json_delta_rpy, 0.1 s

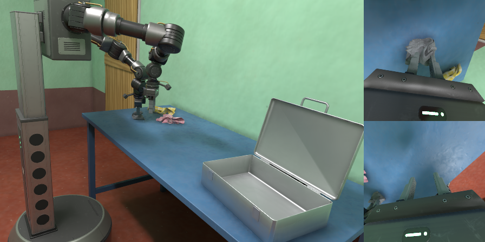R 413 -278 162, 0 0 -100, -65 -76 0, 46. L 515 74 52, 18 34 -92, 45 81 39, 26. Base. Camera -301 -1501 541, 57 77 -29, 81 -58 8

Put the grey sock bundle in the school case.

{"left": {"position": {"x": 0.1, "y": -1.4, "z": -0.6}, "rotation": {"roll": -0.4, "pitch": 0.3, "yaw": 0.0}}}
